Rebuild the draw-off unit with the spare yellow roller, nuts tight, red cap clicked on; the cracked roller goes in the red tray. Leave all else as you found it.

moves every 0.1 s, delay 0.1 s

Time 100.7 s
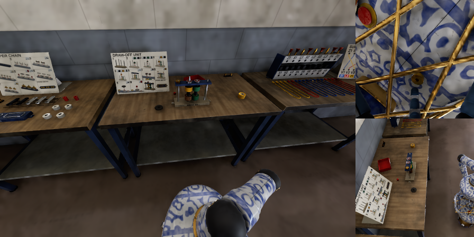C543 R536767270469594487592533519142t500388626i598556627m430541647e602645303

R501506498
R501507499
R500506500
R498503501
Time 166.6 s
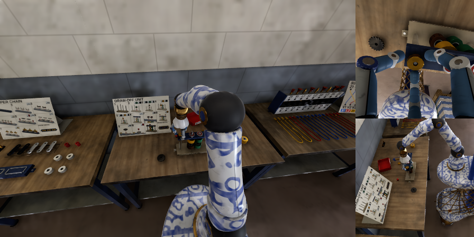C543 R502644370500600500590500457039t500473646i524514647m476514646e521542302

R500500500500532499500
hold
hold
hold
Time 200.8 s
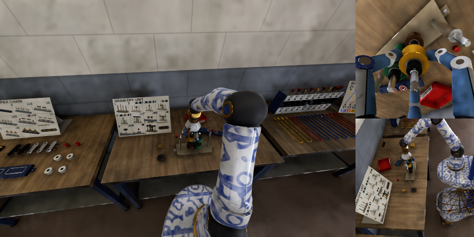C543 R520650373500600501456499590044t500468646i525515646m476514646e538543304

R500467500
R500466500
R499467500
R492471504
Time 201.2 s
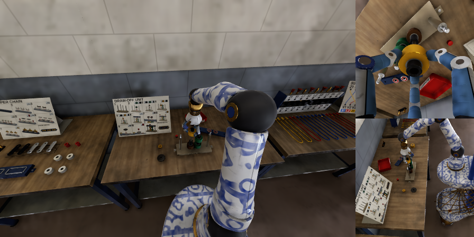C543 R520635373500600501456499590043t500468646i525515646m476514646e537540299

R483477509
R472488515
R462498519
R457509521
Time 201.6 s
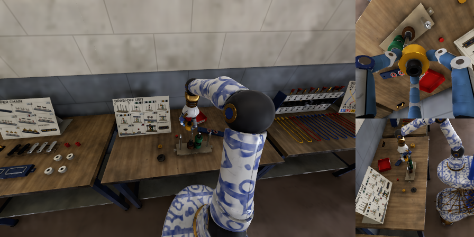C543 R511628377500600500456500590043t500468646i525515646m476514646e534543304

R458517521
R460525520
R463532519e486525530
R466537517
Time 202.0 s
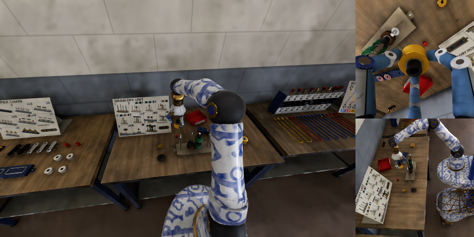C543 R493636386500600500456500590043t500468646i525515646m476514646e527552317

R469539516m511496496
R470539515
R473539514
R481536511
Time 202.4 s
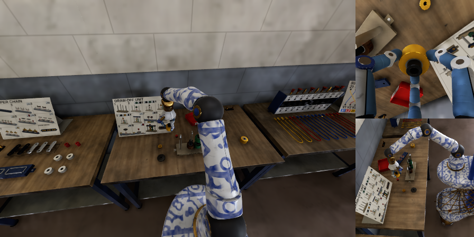C543 R480652392500600499456501590043t500468646i525515646m476514646e519564327

R488534507
R495533503
R499533500
R500533500
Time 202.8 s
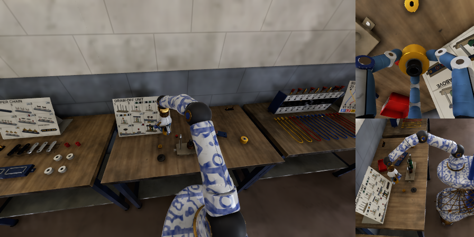C543 R475667395500600500456500590043t500468646i525515646m476514646e516572332

R500532500
R501528500
R501522500
R500515500
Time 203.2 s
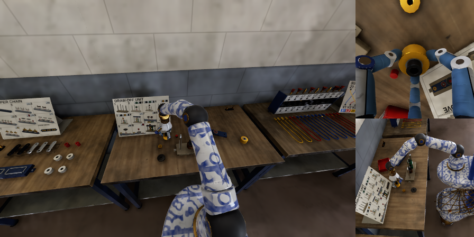C543 R476679395500600500456500590043t500468646i525515646m476514646e515577335

R500509500
R501504500
hold
hold
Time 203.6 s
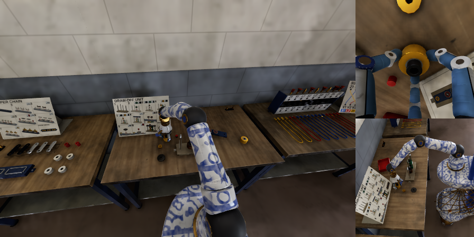C543 R476683395500600500456500590043t500468646i525515646m476514646e514579336

hold
Rt500504499i494496498m505498498
R500500500t500499500i499500500m501500500
Ri501500500m499500500
R500499499t500498500i501501500m499501500
R500498499t500498500i502501500m498501500
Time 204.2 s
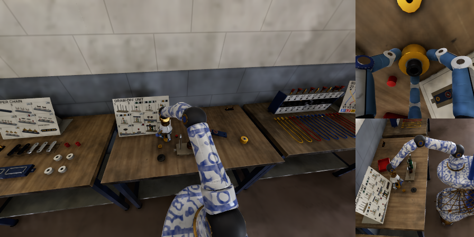C543 R476683395500600500456500590047t500466646i527516647m475515646e514579336

R500495500t500497500i502501500m498502500
R500489500t500495500i507504500m493504500
R500481500t500497500i506503500m493504500
R500471499t500498500
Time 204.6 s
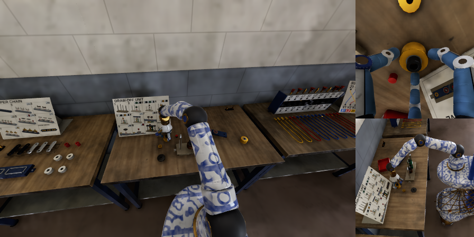C543 R476679395500600500456499590058t500462646i532519647m470518646e515576335

R500462500
R501457499
R503456498500498499500m499500500
R509457493501491496500
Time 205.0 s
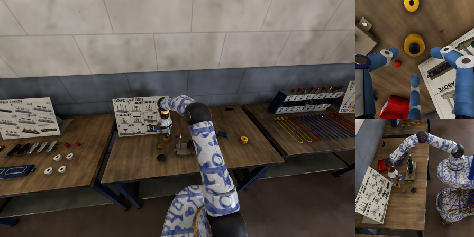C543 R476662395500600501455499589061t500461646i533519647m467520646e516568330

R516458489503484494500
R523458484504479492500
R528459482504477490500
R530462481503476489500e516469469
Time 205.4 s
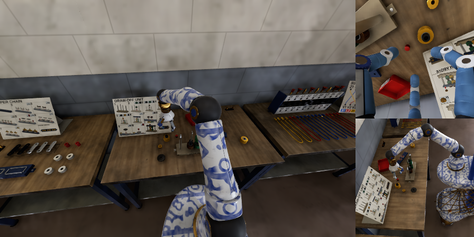C543 R485644389509599508432500573061t500461646i533519647m466519646e521554319

R533465479503475488500
R537473477502475487500
R540480474501475487500
R542488473500476486500
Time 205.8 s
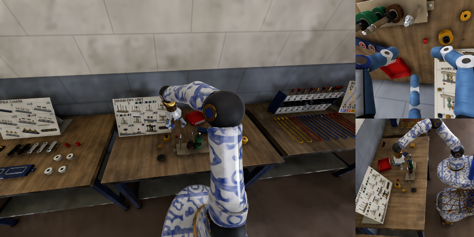C543 R500632380521596518411511544061t500461646i533519647m466519646e527542303

R543495472499477486500
R540499474499479486500
R535501478499482488500
R526501484498487491500
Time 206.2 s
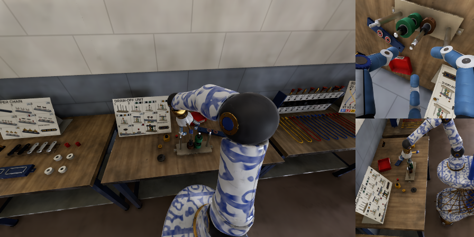C543 R517631369532591527405528515061t500461646i533519647m466519646e530536288

R517500490498492494500
R508500495499496496500
hold
hold
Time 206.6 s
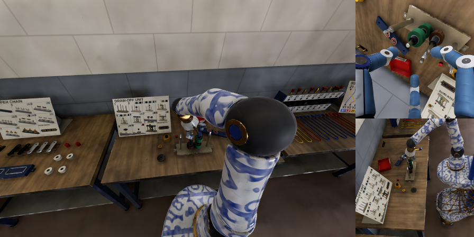C543 R522631366535589528406534508061t500461646i533519647m466519646e530535284

hold
Rt500509502i494497502m487508501
hold
Rt500510501i494496501m487508500
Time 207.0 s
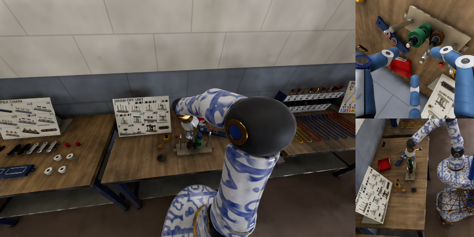C543 R522631366535589528406534508061t500467648i530518648m458524648e530535285

Rt500513499i492495500m490506499
Rt500513498i491495499
Ri491495499
Ri491495499m498501500
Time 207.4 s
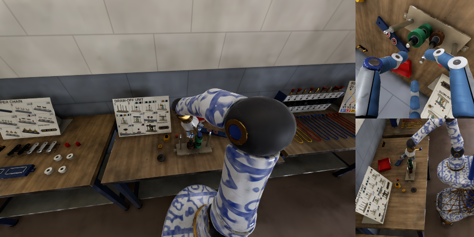C543 R522631366535589528406534508052t500481647i521512648m449530647e530535285

Ri494496499
hold
Ri498499499
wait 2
R500509500
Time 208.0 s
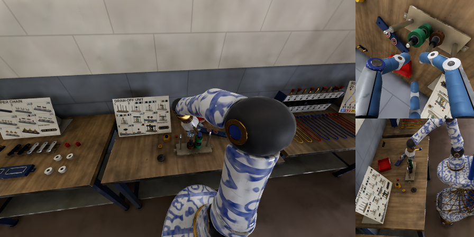C543 R522631366535589528406534508047t500483646i515509646m448530647e530535285

R500519500
R500529501
R500533500
R501537500
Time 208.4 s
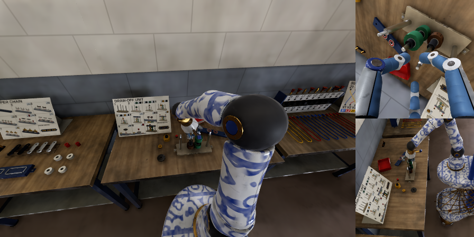C543 R522640367535589527406534508047t500483646i515509646m448530647e530537291

R501537500
R500537500
R500536500
R500537500
